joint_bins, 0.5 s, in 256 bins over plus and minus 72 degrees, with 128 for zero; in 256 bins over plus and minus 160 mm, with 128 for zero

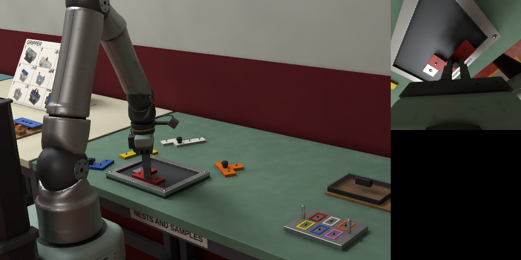R joints -15 19 6 129 -3 32 68, 397 129 44, 0 0 -100, -71 -71 0, 17. Torso joints 505. Camera -665 -1121 695, 68 67 -31, 69 -72 -6

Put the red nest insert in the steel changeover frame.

127 130 128 129 128 125 129 0 128
